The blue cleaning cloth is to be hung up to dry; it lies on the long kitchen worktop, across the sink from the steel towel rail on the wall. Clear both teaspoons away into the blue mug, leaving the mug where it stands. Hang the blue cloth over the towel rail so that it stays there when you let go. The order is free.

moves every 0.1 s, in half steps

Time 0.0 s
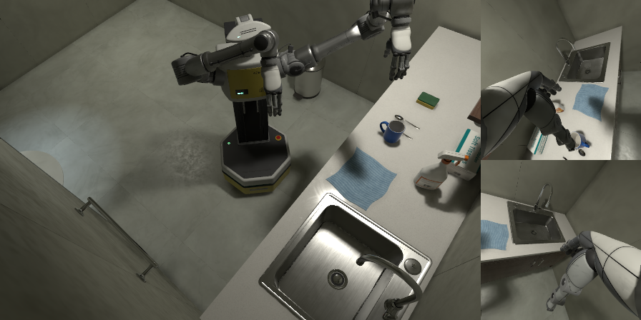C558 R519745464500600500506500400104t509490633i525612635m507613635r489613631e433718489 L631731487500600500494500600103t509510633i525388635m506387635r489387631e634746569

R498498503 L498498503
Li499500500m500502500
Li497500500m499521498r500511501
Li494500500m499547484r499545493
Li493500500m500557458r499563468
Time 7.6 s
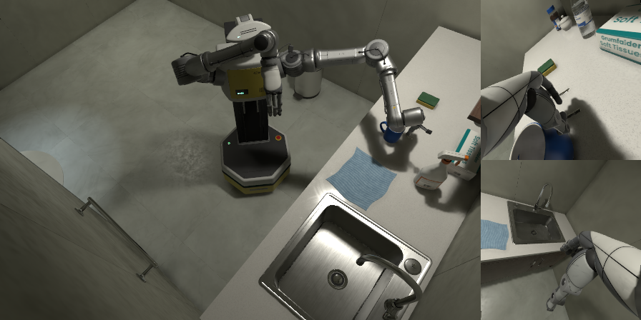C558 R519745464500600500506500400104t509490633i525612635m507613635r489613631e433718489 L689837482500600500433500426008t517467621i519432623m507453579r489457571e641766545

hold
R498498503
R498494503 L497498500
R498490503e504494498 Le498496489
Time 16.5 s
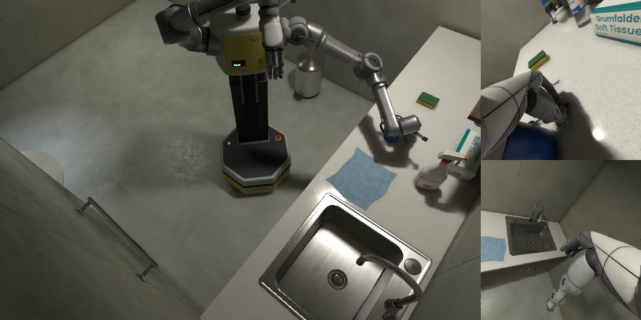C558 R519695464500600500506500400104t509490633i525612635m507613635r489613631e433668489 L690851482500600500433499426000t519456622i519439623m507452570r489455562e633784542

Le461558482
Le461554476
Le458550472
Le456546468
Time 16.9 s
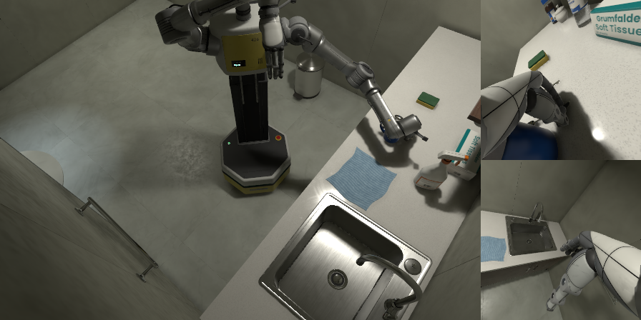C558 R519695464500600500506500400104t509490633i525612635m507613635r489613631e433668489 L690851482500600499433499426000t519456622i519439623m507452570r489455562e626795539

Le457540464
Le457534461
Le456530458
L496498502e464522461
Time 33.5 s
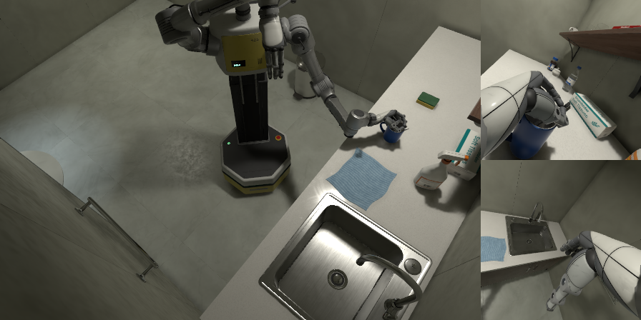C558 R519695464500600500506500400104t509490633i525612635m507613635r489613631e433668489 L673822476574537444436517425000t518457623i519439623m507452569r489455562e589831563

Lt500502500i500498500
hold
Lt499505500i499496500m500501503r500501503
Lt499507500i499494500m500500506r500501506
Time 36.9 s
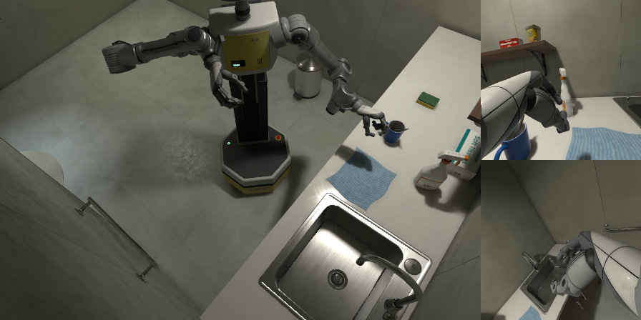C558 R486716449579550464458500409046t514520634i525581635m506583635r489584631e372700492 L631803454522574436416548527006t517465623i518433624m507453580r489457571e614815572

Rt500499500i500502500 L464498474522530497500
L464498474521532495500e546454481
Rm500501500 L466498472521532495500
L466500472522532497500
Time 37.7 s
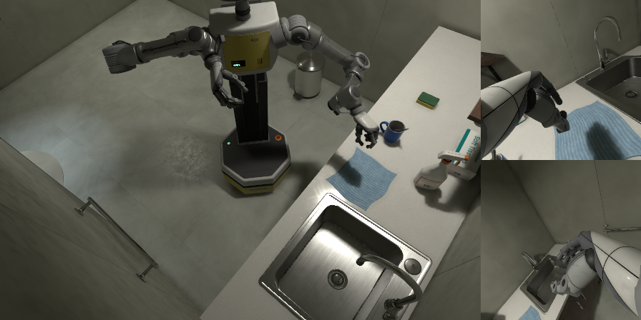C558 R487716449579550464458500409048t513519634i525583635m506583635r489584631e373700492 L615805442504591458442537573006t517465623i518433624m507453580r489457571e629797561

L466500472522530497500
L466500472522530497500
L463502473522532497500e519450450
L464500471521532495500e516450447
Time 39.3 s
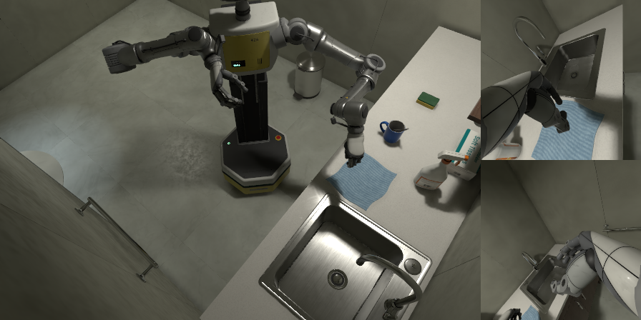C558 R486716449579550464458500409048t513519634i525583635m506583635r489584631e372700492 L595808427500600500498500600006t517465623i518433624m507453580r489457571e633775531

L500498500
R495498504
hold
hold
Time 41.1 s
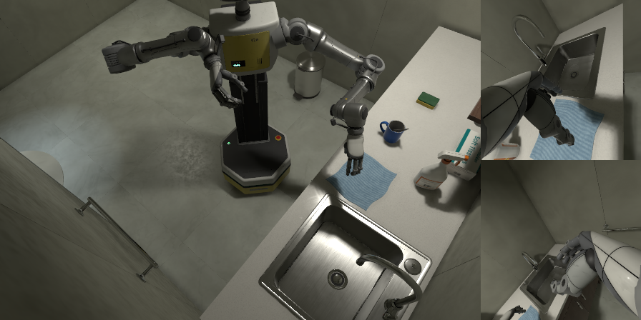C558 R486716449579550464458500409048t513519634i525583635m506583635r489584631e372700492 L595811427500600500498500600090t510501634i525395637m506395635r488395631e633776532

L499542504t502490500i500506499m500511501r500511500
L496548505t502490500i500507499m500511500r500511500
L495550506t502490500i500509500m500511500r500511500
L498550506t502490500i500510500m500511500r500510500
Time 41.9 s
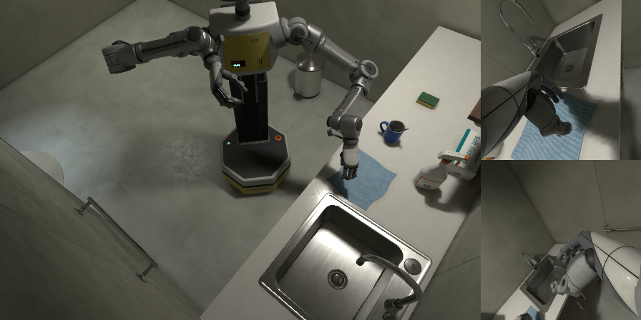C558 R486716449579550464458500409048t513519634i525583635m506583635r489584631e372700492 L595832429500600500498500600052t513484634i525415636m506415636r488415631e630787536

L496548505t501487498i500506499m500504499
L498544503t500499500i500502500m500501500
L498538503
L499532504m500499500
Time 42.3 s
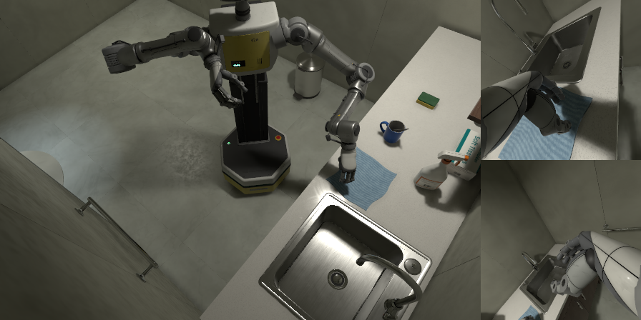C558 R486716449579550464458500409048t513519634i525583635m506583635r489584631e372700492 L595842429500600500498500600048t513481634i525417636m506417636r488416631e627792537

L498526503
L498524503
L499520502
L499516502
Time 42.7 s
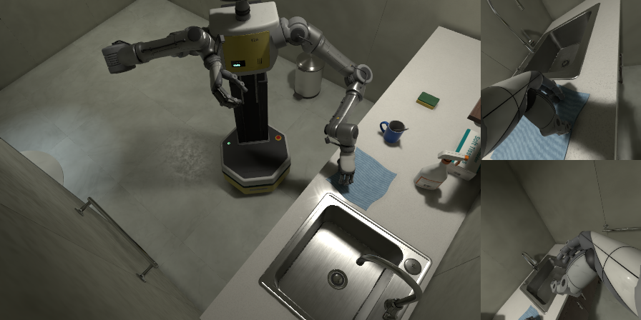C558 R486716449579550464458500409048t513519634i525583635m506583635r489584631e372700492 L595847429500600500498500600049t513482634i525417636m506417635r488416631e625795538

L499514502
L499510502
hold
Li500499500
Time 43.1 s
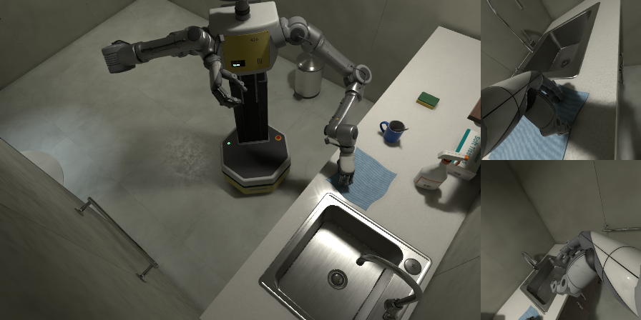C558 R486716449579550464458500409048t513519634i525583635m506583635r489584631e372700492 L595848429500600499498501600049t513483634i525417635m506417635r488416631e625796538

Lt500497500i500502500m500501501r500502500
Lt501494500i500505500m500504500r500505500
Lm500505500
R500498503 Lt501495500i500505500m500505500r500505500
Lt501495500i500505500m500505500r500505500
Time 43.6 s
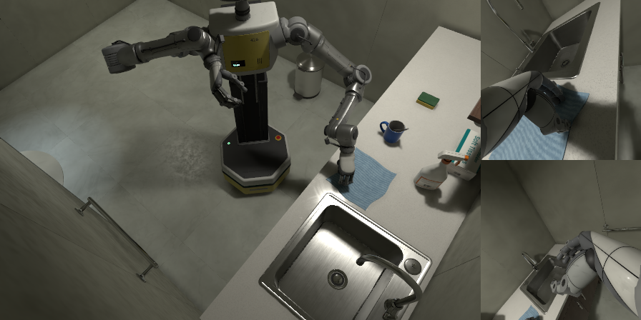C558 R486716449579550464458500409048t513519634i525583635m506583635r489584631e372700492 L595848429500600499498501600040t514478634i525421636m506422635r489422631e625796538

Lt501495500i500505500m500505500r500505500
Lt501495500i500506500m500505500r500505500
Lt501495500i500506500m500505500r500505500
Lt501494500i500506500m500505500r500505500
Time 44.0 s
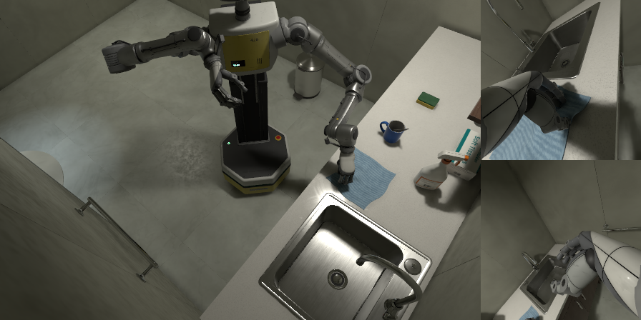C558 R486716449579550464458500409048t513519634i525583635m506583635r489584631e372700492 L595848429500600500498500600030t514474635i525428636m506428635r489428631e625796538

Lt501494500i500506500m500505500r500505500
Lt501494500i500506500m500505500r500505500
Lt501494500i500506500m500505500r500505500
Lt501494500i500507500m500505500r500505500
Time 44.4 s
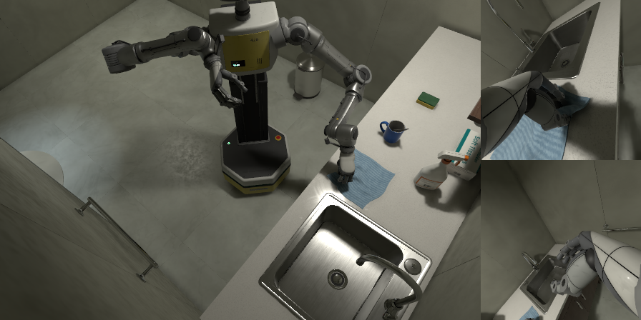C558 R486716449579550464458500409048t513519634i525583635m506583635r489584631e372700492 L595848429500600500498500600018t515468635i525434636m506434635r489435631e625796538

Lt501493499i500507499m500505500r500505500
Lt501493499i500507499m500505500r500505500
Lt501494500i500506500m500505500r500505500
Li500505500m500505500r500505500
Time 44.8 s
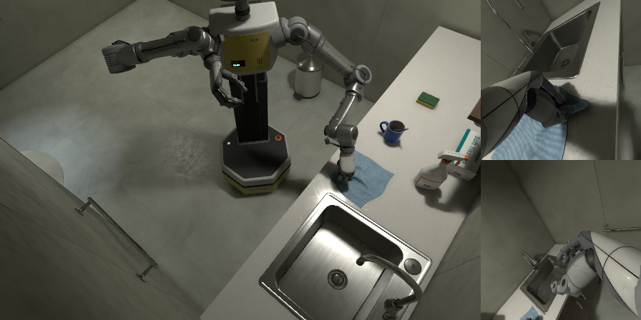C558 R486716449579550464458500409048t513519634i525583635m506583635r489584631e372700492 L595848429500600500498500600004t516462635i525442636m506440635r489441631e625796538

Lt501495500i500505500m500505500r500505500
Lt501493500i500506499m500505500r500505500
Lm500505500r500505500
Lt501497499m500506500
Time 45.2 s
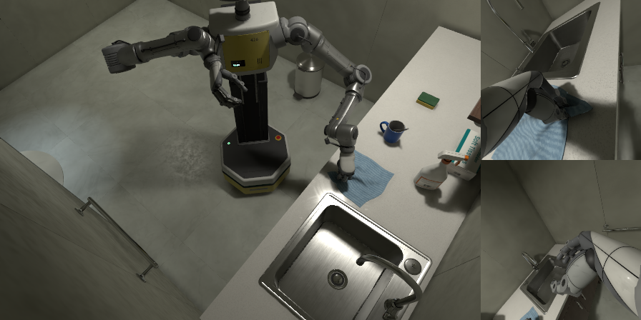C558 R486716449579550464458500409048t513519634i525583635m506583635r489584631e372700492 L595847429500600500498500600000t517461636i526445636m506444636r489447632e625796538

Lt502487496i498507497m500504498
Lt503473490i496514494m499507496
Lt505461483i494520491m499510494
Lt505460481i493521490m499511494
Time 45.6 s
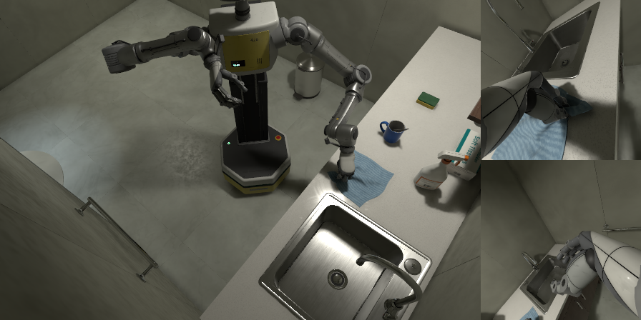C558 R486716449579550464458500409048t513519634i525583635m506583635r489584631e372700492 L595848429500600500498500600000t517459635i526446636m506446636r489448631e625796538

Lt505461481
Lt505461481
Lt505461480
Lt505461480
L499502504t505461480
L496480505t505461481
L495452504t505461481
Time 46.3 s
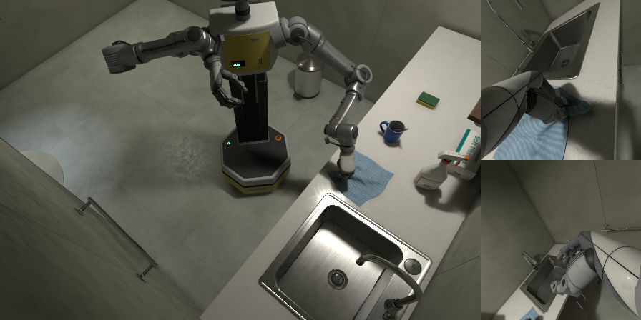C558 R486716449579550464458500409048t513519634i525583635m506583635r489584631e372700492 L595845429500600500498500600000t517459635i526447636m505446635r489448631e625795538

L492418501t505461480e519460487
L490396503t505461480e524448481
L489388502t505461480
L489390502t505461480
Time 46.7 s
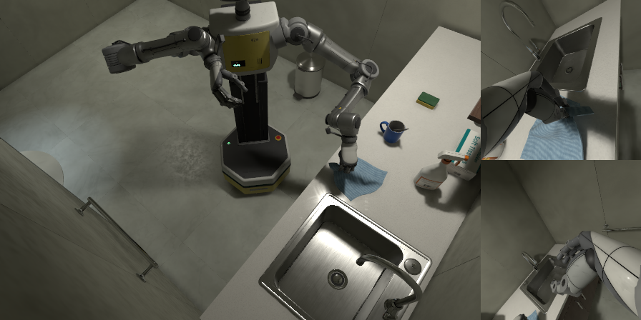C558 R486716449579550464458500409048t513519634i525583635m506583635r489584631e372700492 L593825429500600499498501600000t517459635i526447636m505446635r489448631e630786535

L489388502t505461480
L490388503t505461480
L490388503t505461481
L489388502t505461481
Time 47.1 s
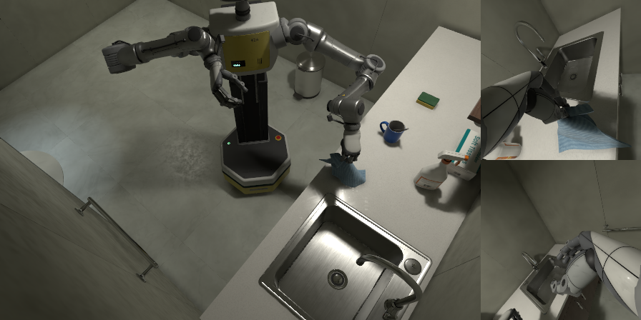C558 R486716449579550464458500409048t513519634i525583635m506583635r489584631e372700492 L591803429500600500497500600000t517459635i526446636m505446635r489448631e633775531

L489388502t505461480
L489390502t505461480
L485390504500502500500t505461480
L478392503500504500500t505461480
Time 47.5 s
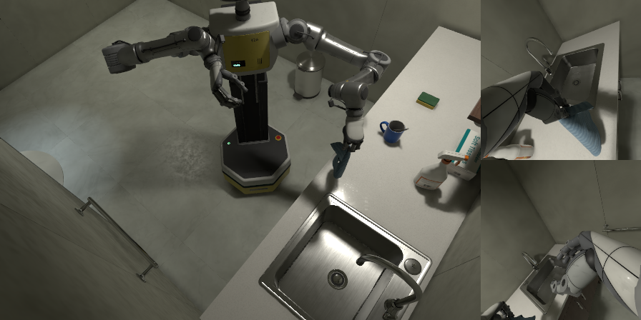C558 R486716449579550464458500409048t513519634i525583635m506583635r489584631e372700492 L589780429500600499498501600000t517459635i526446636m505446635r489448631e634764525

L466396505500508500500t505461480
L452400505500512500500t505461481
L438408507500516500500t505461481
L428418507500520500500t505461480
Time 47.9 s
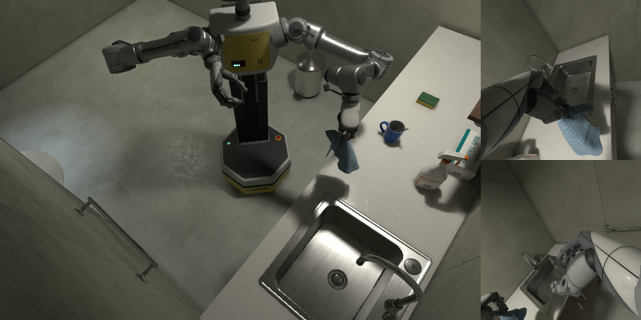C558 R486716449579550464458500409048t513519634i525583635m506583635r489584631e372699492 L578760430500600499508501600000t517459635i526446636m505446635r489448631e632754516

L420426508500522500500t505461480
R499500502 L412432508502524501500t505461480
R508504499 L410436508502526501500t505461481
R519512494 L409438510500526500500t505461481
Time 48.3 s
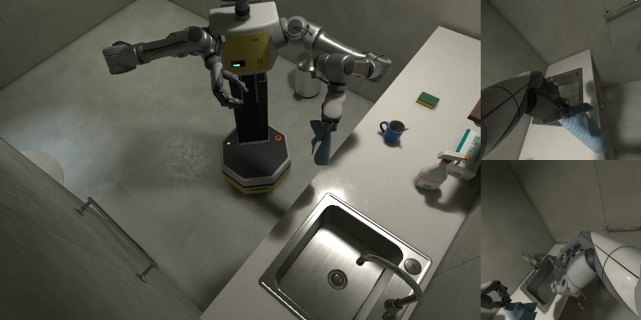C558 R487717448579550464459500409048t513519634i525583635m506583635r489584631e373700491 L561747431500600500525500597000t517458635i526446636m505446635r489448631e625747504

R528518488 L411440509500524500500t505461481
R535522486e535504469 L414442506499522502500t505461481
R538524486 L417452501500518503500t505461480
R539524487 L421466499502514501500t505461480
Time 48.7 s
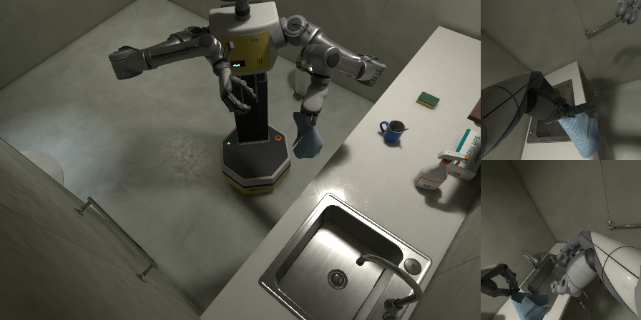C558 R495722445579550464459500409048t513519634i525583635m506583635r489584631e380700485 L543736432500600500539500592000t517458635i526446636m505446635r489448631e614740493

R539524487 L428480494500508500500t505461480
R538524486 L437490491t505461480
R534520488 L447498491t505461480
R526514492 L460498493t505461480
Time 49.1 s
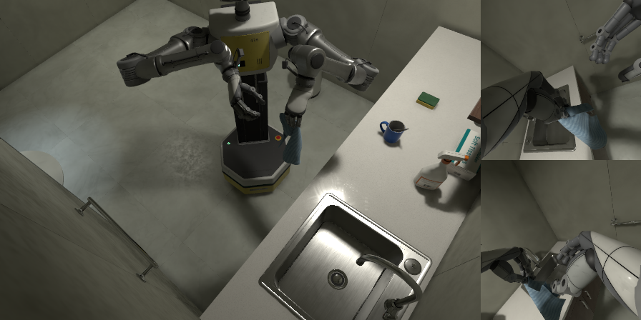C558 R503727441579550464459500409048t513519634i525583635m506583635r489584631e388703479 L530735429500600500541500591000t517458635i526446636m505446635r489448631e605737485

R514506498 L478498499t505461480
Lt505461480
R499498504 L498498506499502502500t505461480
L499498504t505461480
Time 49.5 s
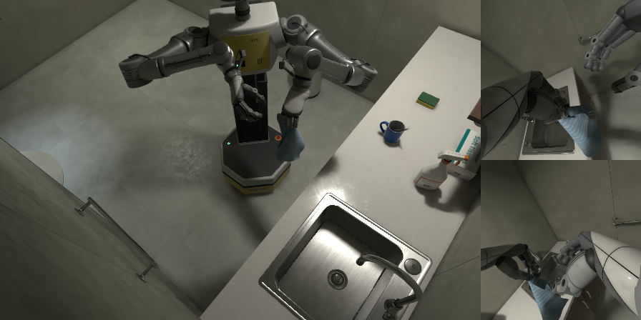C558 R504728441579550464458500409048t513519634i525583635m506583635r489584631e390703477 L529735429500600500542500591000t517458635i526446636m505446635r489448631e603737484

Lt505461480
Lt505461480
Lt505461480
Lt505461480
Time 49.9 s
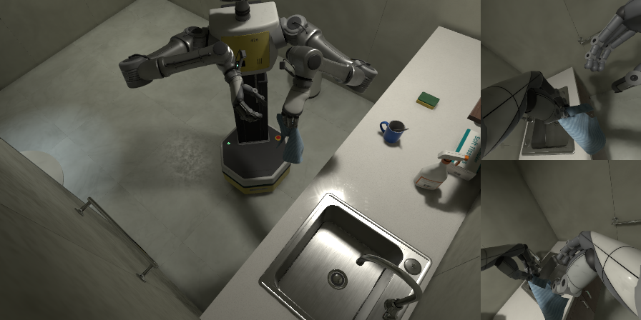C558 R504728441579550464458500409048t513519634i525583635m506583635r489584631e390703477 L529735429500600500542500591000t517458635i526446636m505446635r489448631e603737484

Lt505461480
Lt505461480
Lt505461480
Lt505461480
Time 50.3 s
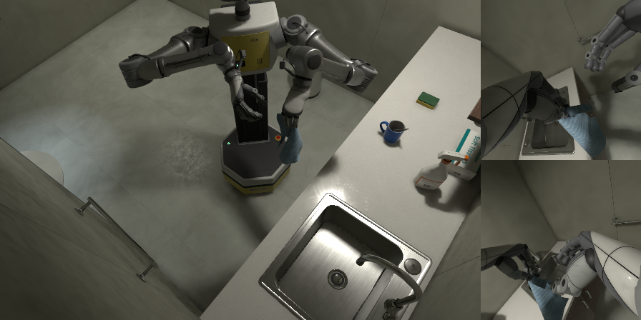C558 R504728441579550464458500409048t513519634i525583635m506583635r489584631e390703477 L529735429500600500542500591000t517458635i526446636m505446635r489448631e603737484

Lt505461480
Lt505461480
Lt505461480
Lt505461480
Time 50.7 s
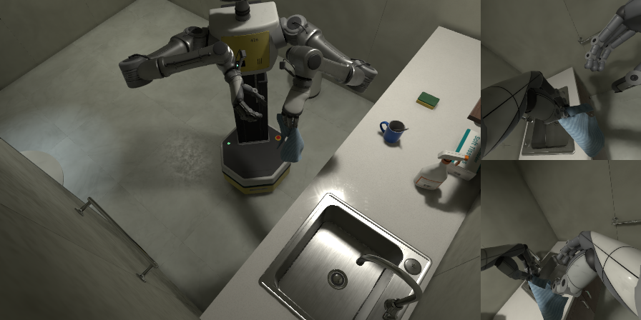C558 R504728441579550464458500409048t513519634i525583635m506583635r489584631e390703477 L529735429500600500542500591000t517458635i526446636m505446635r489448631e603737484

Lt505461480
Lt505461480
Lt505461480
Lt505461480
